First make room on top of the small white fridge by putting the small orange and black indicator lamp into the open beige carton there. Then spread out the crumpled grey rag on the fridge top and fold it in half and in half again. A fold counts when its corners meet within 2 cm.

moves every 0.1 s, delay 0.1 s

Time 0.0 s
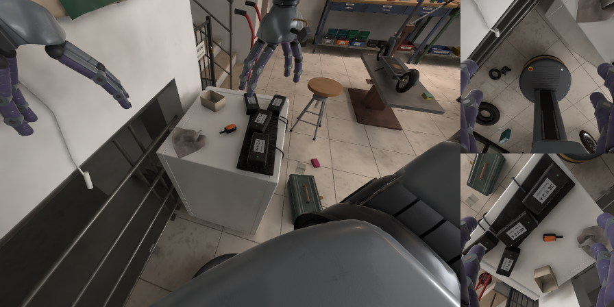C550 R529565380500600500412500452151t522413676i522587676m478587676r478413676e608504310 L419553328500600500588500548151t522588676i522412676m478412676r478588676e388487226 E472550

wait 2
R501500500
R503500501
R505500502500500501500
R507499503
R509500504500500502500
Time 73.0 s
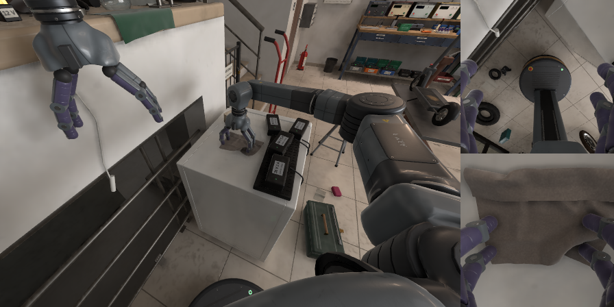C545 R506642414500600500591501458116t522437676i522572674m478573674r478426674e583558342 L433554337500600500594500535151t522588676i522412676m478412676r478588676e388489241 E480545

R496500494t500498500i500493502m500491502r500508502
R495501494i500488503m500488503r500513503
R496501495t500506500m500491503r500511503
R496502495t500513500i500484503m500484503r500516503
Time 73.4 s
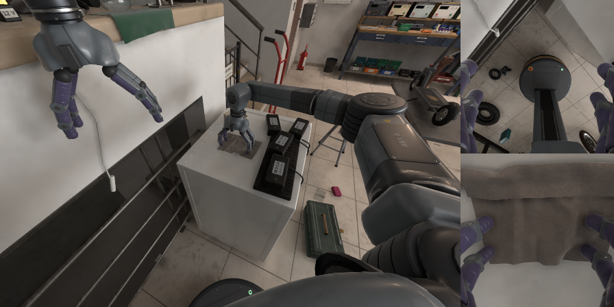C545 R505642411500600500591501458117t522434676i522570675m478570675r478430675e583558342 L433554337500600500594500535151t522588676i522412676m478412676r478588676e388489241 E480545

R497502496t500519500i500476502m500476502r500523502
Rt500515500i500478501m500476501r500522501
Rt500487500i500507499m500507499r500493499
Ri500518498m500518498r500483498
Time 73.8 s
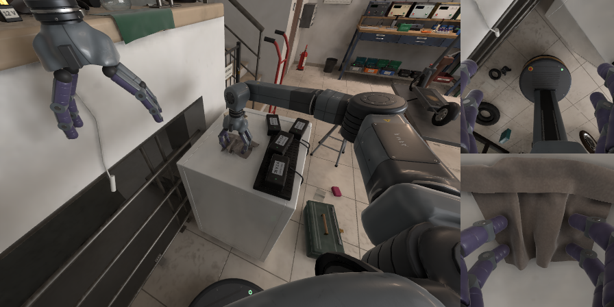C545 R504641410500600500591500458077t522453676i522549677m478549677r478451677e583558342 L433554337500600500594500535151t522588676i522412676m478412676r478588676e388489241 E480545

Ri500521497m500522497r500479497
Ri500514497m500514497r500487497
R501503500500500500500m500508498r500492498
Rr500497499
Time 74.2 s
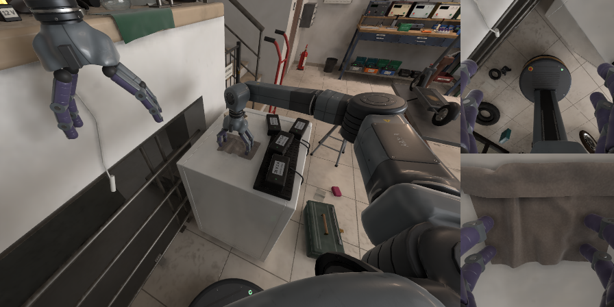C545 R504642410500600500591500458117t522434676i522571675m478571674r478429675e583558342 L433554337500600500594500535151t522588676i522412676m478412676r478588676e388489241 E480545

R500501500i500496501m500496501r500504501
Rt500499500m500495502
R499501498t500496500i500498502m500498502r500502502
R496502496t499495499m500499501
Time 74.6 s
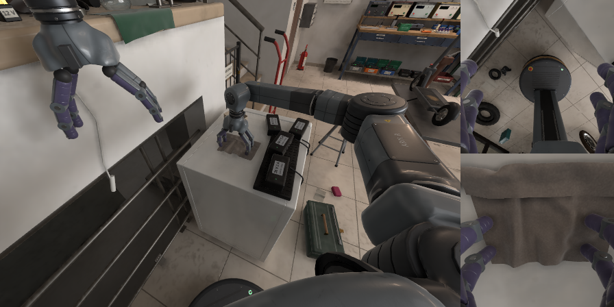C545 R504642410500600500591501458118t522433676i522570675m478571675r478431675e584558342 L433554337500600500594500535151t522588676i522412676m478412676r478588676e388489241 E480545

R494502494m500499501
R492502491
R490502489t500501500
R488502488i500498500
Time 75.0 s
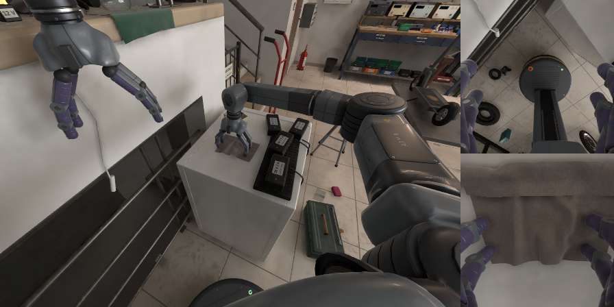C545 R501642407500600500591500458123t521429675i522571676m478571676r478429676e583558342 L433554337500600500594500535151t522588676i522412676m478412676r478588676e388489241 E480545

R488502488
R488502487
R489502487m500498500
R489502488
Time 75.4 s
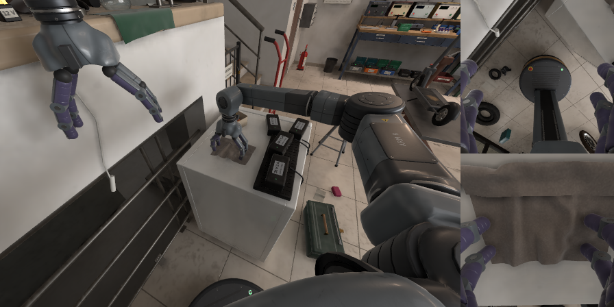C545 R496642402500600500591500458121t522430675i522570676m478571676r478429676e582558343 L433554337500600500594500535151t522588676i522412676m478412676r478588676e388489241 E480545

R488501488
R488502488m500498501r500501500
R488502488
R488502487
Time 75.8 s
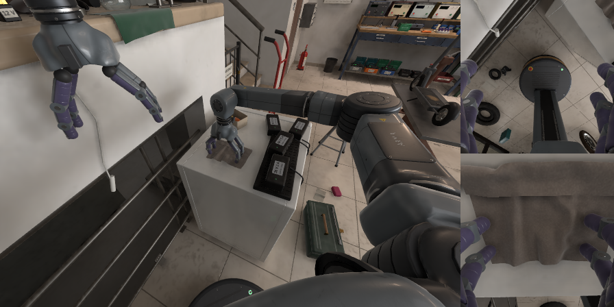C545 R491642396500600500591500458121t522430675i522570676m478570676r478430676e581558343 L433554337500600500594500535151t522588676i522412676m478412676r478588676e388489241 E480545

R488502487
R489502488
R489502489
R490502489
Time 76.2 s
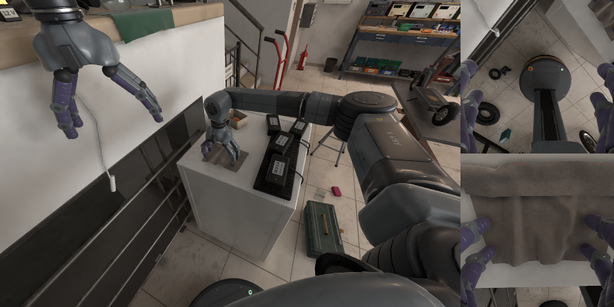C545 R486642391500600500591500458121t522430675i522570676m478570676r478430676e579558344 L433554337500600500594500535151t522588676i522412676m478412676r478588676e388489241 E480545

R491501490i500501500
R493502492i500501500m500498500
R496502495
hold
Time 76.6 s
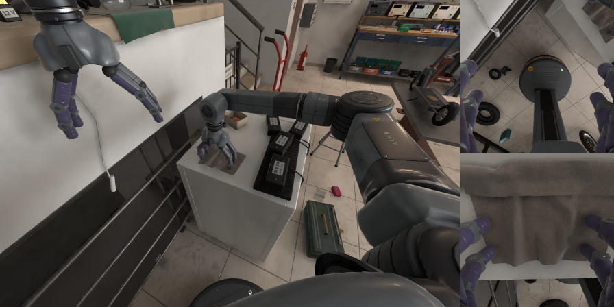C545 R483642387500600500591500458121t522430675i522570676m478570676r478430676e578558344 L433554337500600500594500535151t522588676i522412676m478412676r478588676e388489241 E480545

Rm500499500
hold
Rm500500501
Rt501494500i500507500m500507500r500493500
Ri500508500m500508500r500492500
Ri500505500m500508500r500492500
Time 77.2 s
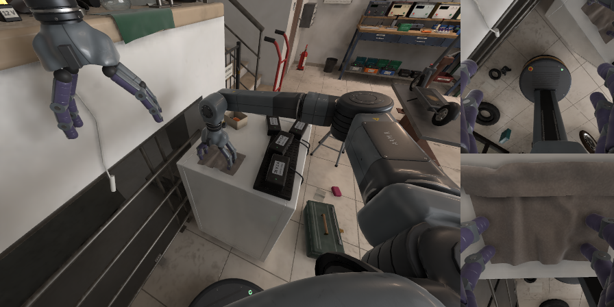C545 R482642387500600500591500458128t522427675i522574676m478573676r478426676e578558344 L433554337500600500594500535151t522588676i522412676m478412676r478588676e388489241 E480545

R500501500r500495500
Rm500503500
hold
Rm500501500r500501500
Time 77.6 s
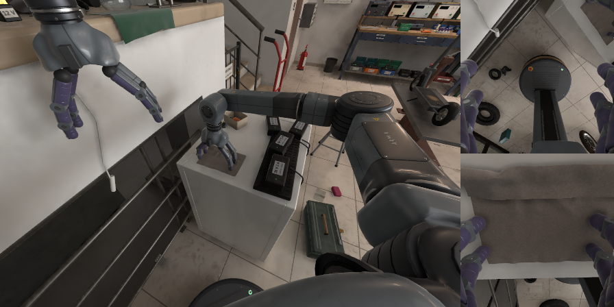C545 R482642387500600500591500458134t523424675i522577676m478579676r478420676e578558344 L433554337500600500594500535151t522588676i522412676m478412676r478588676e388489241 E480545

R500502500
Rm500499499
Rt500501501i500498501m500499500r500502501
Rt500506502i500491502m500492502r500509502
Rt500510502i500484502m500486503r500515503
Rt500511502i500482503m500484503r500517503
Ri500487502
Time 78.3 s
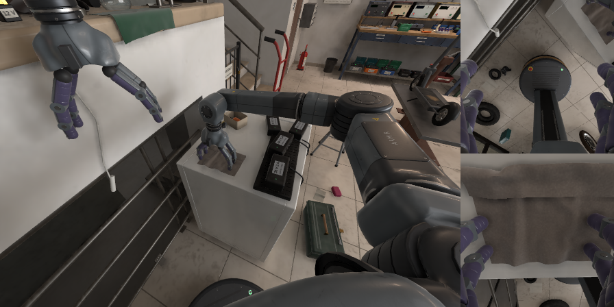C545 R482642387500600500591500458124t523429677i522572677m478574677r478428677e577558344 L433554337500600500594500535151t522588676i522412676m478412676r478588676e388489241 E480545

R500503500t500501500i500497500m500496500r500503500
R500504500t500500499i500499499
Ri500501499r500499499
Ri500500499m500500499r500499499
Rt500501499r500499498
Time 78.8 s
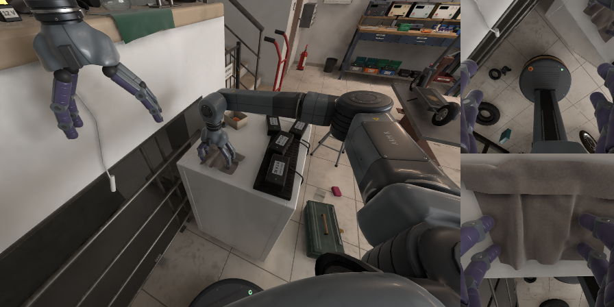C545 R482641387500600500591500458109t522435677i522564677m478566677r478436678e577558344 L433554337500600500594500535151t522588676i522412676m478412676r478588676e388489241 E480545

Rm500500499
R500502500
R500501500t500501500
hold
R501500500
Rr500499500
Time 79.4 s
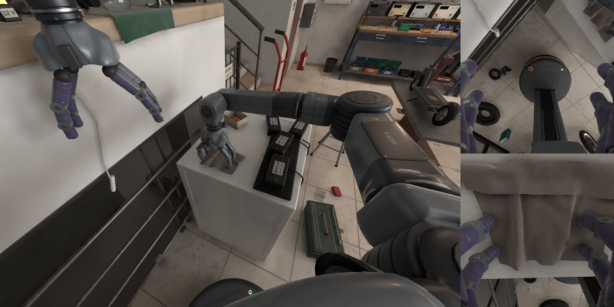C545 R482642387500600500591500458108t522436676i522564677m478567676r478435676e577558344 L433554337500600500594500535151t522588676i522412676m478412676r478588676e388489241 E480545

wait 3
R500501500
hold
hold
Rt500498500i500502500m500502500r500498500
Rt500492500i500508500m500507500r500493500
Rt500486500i500514500m500512500r500487500
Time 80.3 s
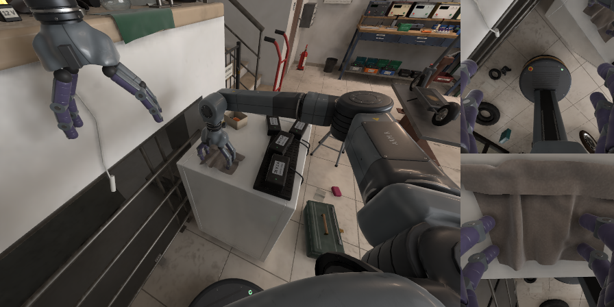C545 R482642387500600500591500458110t522435676i522565677m478567677r478433676e577558344 L433554337500600500594500535151t522588676i522412676m478412676r478588676e388489241 E480545

Rt500486499i500514499m500512499r500487499
Rt500490499i500511499
Rt499493499r500495499
Rt499497500i500504499m500501500r500497500
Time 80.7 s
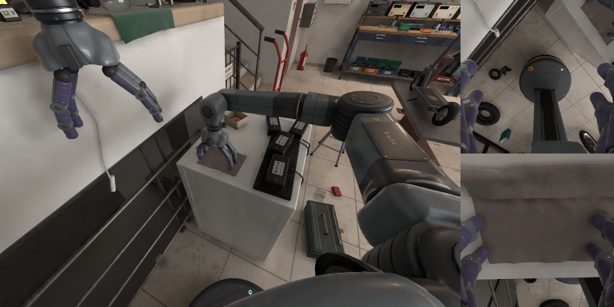C545 R482642387500600500591500458141t523419676i522580676m478580676r478420676e578558344 L433554337500600500594500535151t522588676i522412676m478412676r478588676e388489241 E480545

Rt500501500r500499500
Ri500499500r500501500
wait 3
R500501500
hold
R500501499
hold
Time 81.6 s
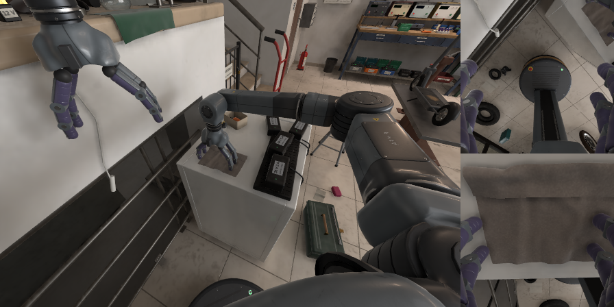C545 R482642387500600500591500458142t522419676i522581676m478581676r478419676e578558344 L433554337500600500594500535151t522588676i522412676m478412676r478588676e388489241 E480545

R500501500
hold
hold
R500501500
Ri500499500
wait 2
R501492500i500499501
R501485500
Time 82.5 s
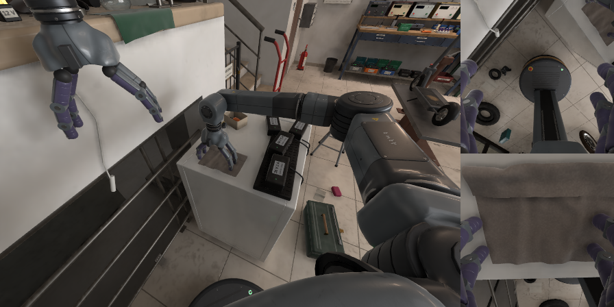C545 R482642387500600500591500458142t522419676i522581676m478581676r478419676e577558344 L433554337500600500594500535151t522588676i522412676m478412676r478588676e388489241 E480545

R501488500
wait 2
Ri500501499
Rt500504500i500497499m500496500r500505500
R500498500500503500500t500512500i500489499m500488500r500513500
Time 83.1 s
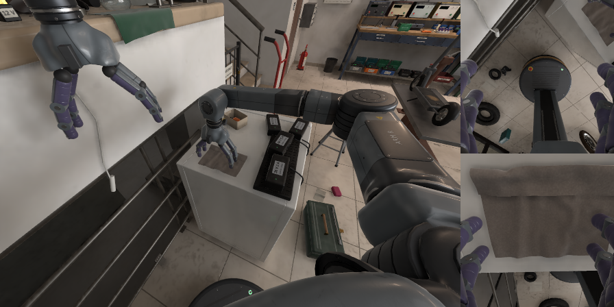C545 R483638387500600500591500458141t522419676i522580676m478581676r478419676e579557344 L433554337500600500594500535151t522588676i522412676m478412676r478588676e388489240 E480545

R500496501500507500500i500488500m500488500r500513500
R501495502500511500500t500508500i500488500m500488500r500513500
R502494502500514500500t500505500i500487500m500488500r500513500
R503493502500516500500t500505500i500487500m500488500r500513500
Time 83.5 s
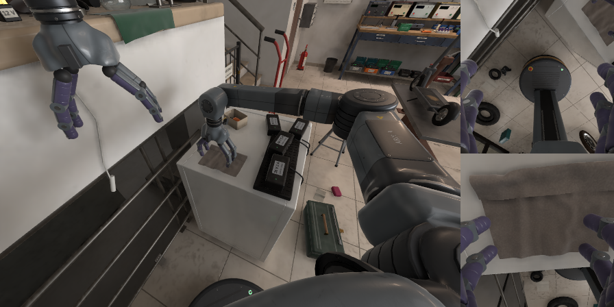C545 R483637388500600500586500449117t522431676i522568676m478568676r478434676e579556344 L433554337500600500594500535151t522588676i522412676m478412676r478588676e388489241 E480545

R504493502500516500500t500506500i500487500m500488500r500513500
R504494502500517500500t500508500i500487500m500488500r500513500
R503494502500517500500t500509500i500488500m500488500r500513500
R503495502500517500500t500509500i500488500m500488500r500512500
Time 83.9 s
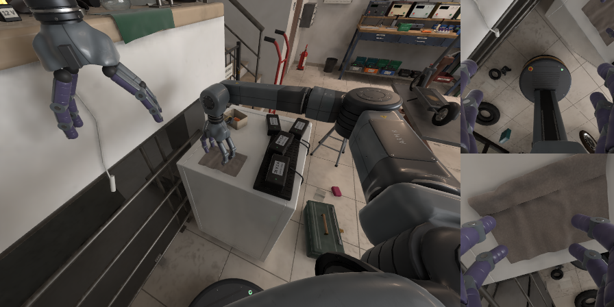C545 R484634388500600500570500429093t522439676i522551676m478553676r478450676e580555343 L433554337500600500594500535151t522588676i522412676m478412676r478588676e388489241 E480545

R503497502500517500500t500509500i500488500m500488500r500512500
R503498502500517500500t500510500i500488500m500488500r500512500
R503498502500517500500t500512500i500488500m500488500r500512500
R503499502499517500500t500512500i500488500m500488500r500512500
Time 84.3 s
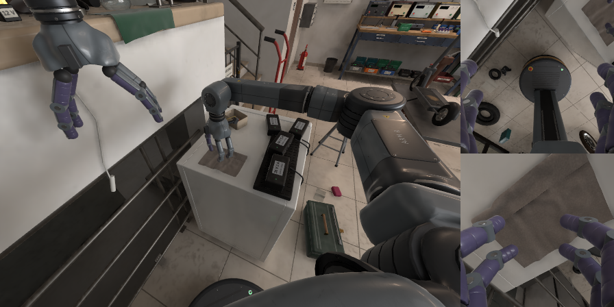C545 R486632389499600500549501413066t522451676i522537676m478538676r478464676e581555343 L433554337500600500594500535151t522588676i522412676m478412676r478588676e388489241 E480545

R503500502499517499500t500512500i500490500m500489500r500504500
R503500501500517499500t500512500i500495500m500495500r500505500e501496500
R503500501500517500500t500512500i500497500m500496500
R504500501500517500500t500501499i500497499m500496499
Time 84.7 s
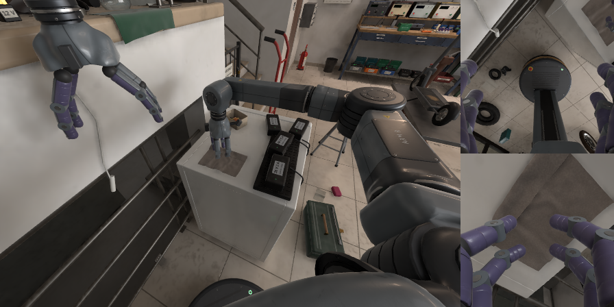C545 R487632390500600500523500403039t522467676i522525676m478525676r478474676e581555343 L433555337500600500594500535151t522588676i522412676m478412676r478588676e388489240 E480545

R504501502500517500500t500504498i500489497m500489497r500511497
R503501502500517500500t500501500i500499500m500499500r500501500
R503502502500517500500t500508499i500494498m500493498r500507498
R503502502500517500500t500512497i500488495m500487495r500513495
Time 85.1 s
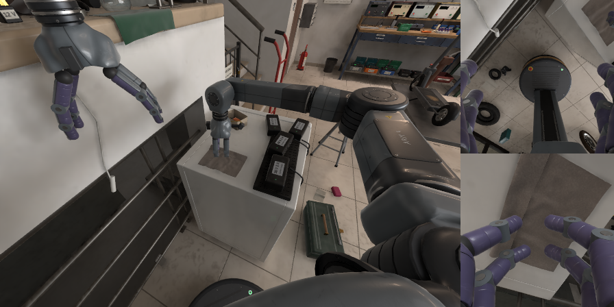C545 R488633391500600500497500400026t522473675i522518674m478519674r478481674e582555343 L433555337500600500594500535151t522588676i522412676m478412676r478588676e388489241 E480545

R504502502500517500500t500499501i500504501m500504501r500496501
R504503502500516500500t500497502i500509503r500491503
R503504502500514500500
R502503501500511500500
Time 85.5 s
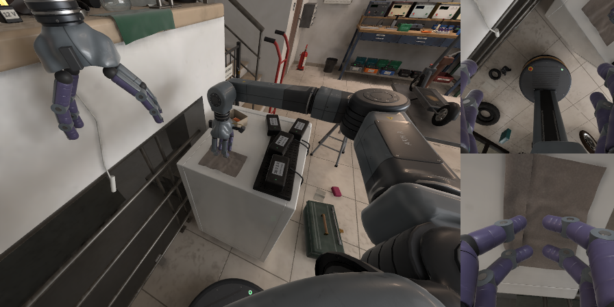C545 R490634392500600500471500404023t522477675i522519674m478519675r478481675e583556342 L433555337500600500594500535151t522588676i522412676m478412676r478588676e388489241 E480545

R502502501500508500500
R501500500501505500500
hold
hold
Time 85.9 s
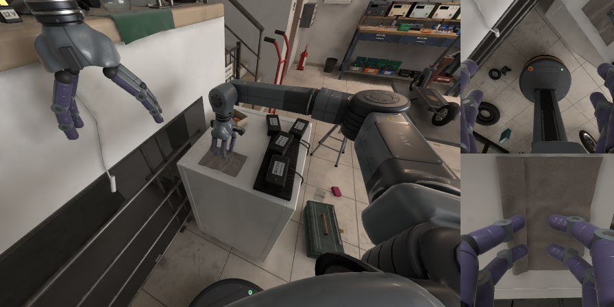C545 R491635393500600500458500409028t522476676i522523676m478523676r478477676e584556342 L433555337500600500594500535151t522588676i522412676m478412676r478588676e388489241 E480545

R500500500
hold
R500501500
R500503500
R500504499
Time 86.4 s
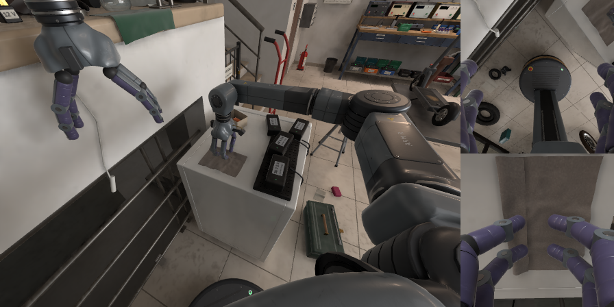C545 R491635393500600500458500409028t522476676i522523676m478523676r478477676e584556342 L433555337500600500594500535151t522588676i522412676m478412676r478588676e388489241 E480545

R500505499
R500505500
R500505500
R501505499
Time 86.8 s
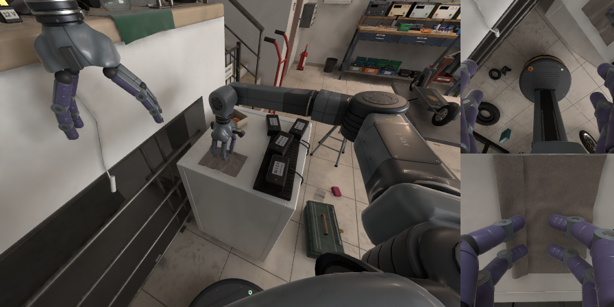C545 R491638393500600500458500409028t522476676i522523676m478523676r478477676e583557342 L433555337500600500594500535151t522588676i522412676m478412676r478588676e388489241 E480545

R501506499499499500500
R501506500
R500506501500500500500
R500505501
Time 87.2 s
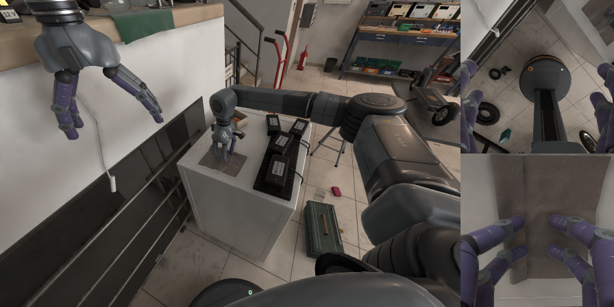C545 R491640393500600499459499409028t522476676i522523676m478523676r478477676e583558342 L433555337500600500594500535151t522588676i522412676m478412676r478588676e388489241 E480545

R501505500
R501505500
R500504500
R500500499
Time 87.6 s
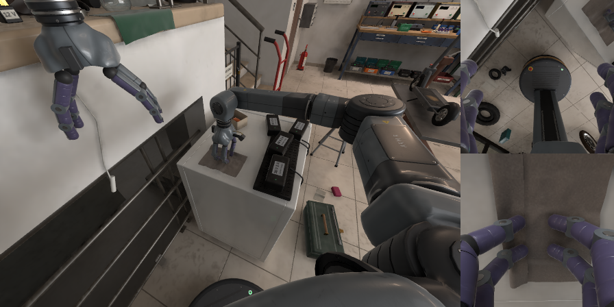C545 R491642393500600500459500409028t522476676i522523676m478523676r478477676e583559342 L433555337500600500594500535151t522588676i522412676m478412676r478588676e388489241 E480545

hold
Rr500499500
hold
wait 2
R501500502t500493500i500507500m500507500r500492500
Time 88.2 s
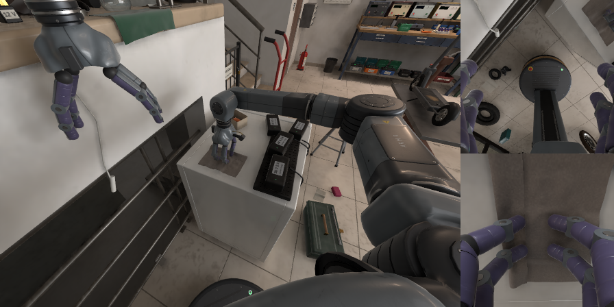C545 R491642393500600500459500409028t522476676i522523676m478523676r478477676e583559342 L433555337500600500594500535151t522588676i522412676m478412676r478588676e388489241 E480545

R503500506t500483500i500515500m500516500r500481500
R504501509t500472499i500522500m500523500r500470499
R504501510t500473500i500525500m500526500r500463498
R505501510t500477500i500527500m500527500r500459496
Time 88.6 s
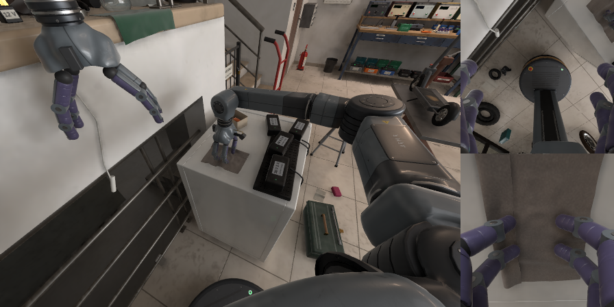C545 R492642395500600500459500409058t522459676i522537676m478537676r478460676e583559342 L433555337500600500594500535151t522588676i522412676m478412676r478588676e388489241 E480545

R505501510t500485501i500521500m500521500r500464495
R505501509t500492500i500515499m500517499r500485498
R505501510t500496500i500510499m500511499r500507502
R504501509i500505500m500504500r500515504
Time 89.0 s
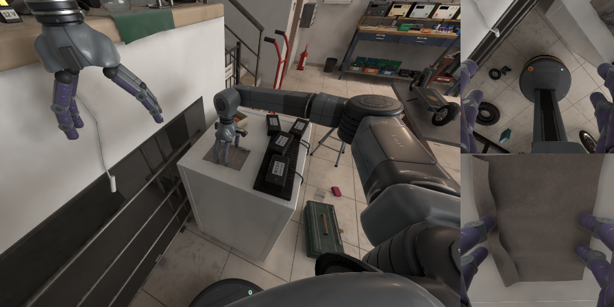C545 R495642399500600500459500409108t522436676i522564676m478565676r478418672e582559342 L433555337500600500594500535151t522588676i522412676m478412676r478588676e388489241 E480545

R502501505t500498499i500500501m500498500r500513503
Rt500498500i500497501
Rt500501501i500495501m500495501r500506502
Rt500509501i500486501m500487502r500514502
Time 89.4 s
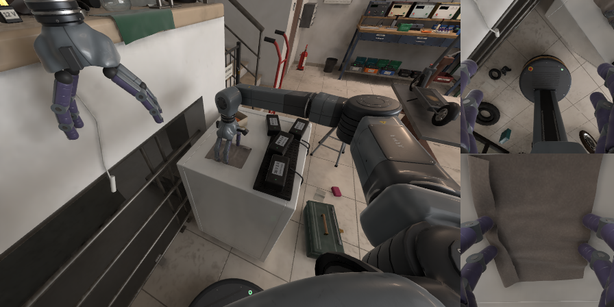C545 R496642402500600500459500409115t522434676i522568676m478567676r478433675e582559343 L433555337500600500594500535151t522588676i522412676m478412676r478588676e388489241 E480545

Rt500516500i500477500m500478501r500523501
Rt500516500i500477500m500478500r500523500
Rt500510499i500487499m500487499r500514499
Rt500506499
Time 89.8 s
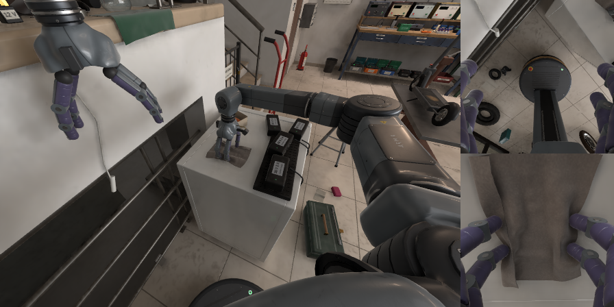C545 R495642402500600500459500409080t522448676i522547677m478548677r478452677e582559343 L433555337500600500594500535151t522588676i522412676m478412676r478588676e388489241 E480545

Rt500505499r500502499
Rt500507500i500496499m500496499r500504499
Rt500506500
Ri500497500
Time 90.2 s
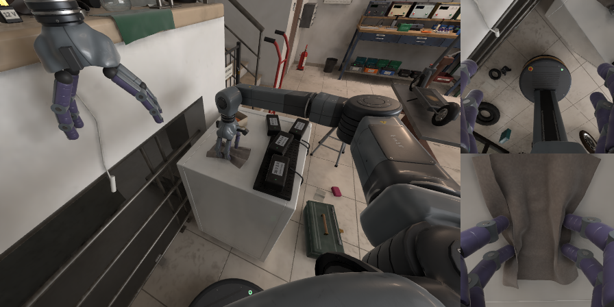C545 R496642402500600500459500409066t522456675i522542676m478543676r478459675e582559343 L433555337500600500594500535151t522588676i522412676m478412676r478588676e388489241 E480545

Rt500503500r500502500
hold
R499501497t500495502i500506502m500506502r500494502
R498501495t500474504i500526504m500525504r500474504
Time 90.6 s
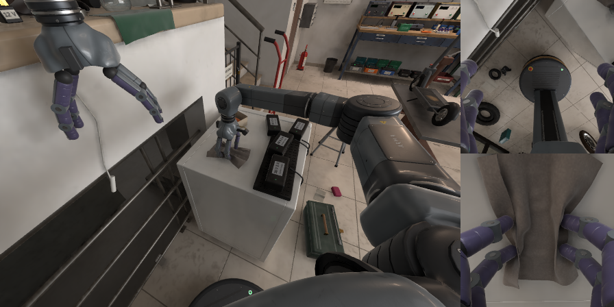C545 R496642402500600500459500409059t522461675i522539675m478540675r478461675e582559343 L433555337500600500594500535151t522588676i522412676m478412676r478588676e388489241 E480545

R497501493501500500500t500457502i500543502m500540502r500457502
R497503492t500461498i500538499m500540498r500463499
R497505492t500473494i500533493m500531494r500476496
R497503493t500486495i500522493m500514496
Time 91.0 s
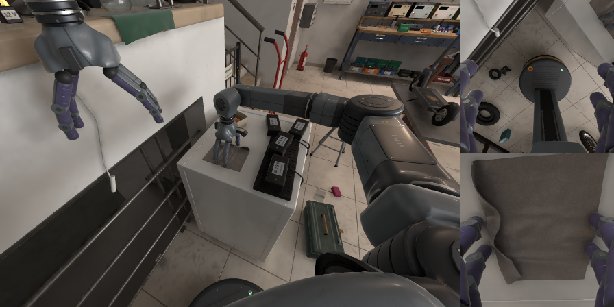C545 R494642399500600500459500409145t522417677i522580678m478582677r478419678e583559343 L433555337500600500594500535151t522588676i522412676m478412676r478588676e388489241 E480545

R497501493t500497499i500515495m500504499
R496499493t500502501i500501499
R496499492t500504502i500492503m500498501
R497500493i500491503m500497501
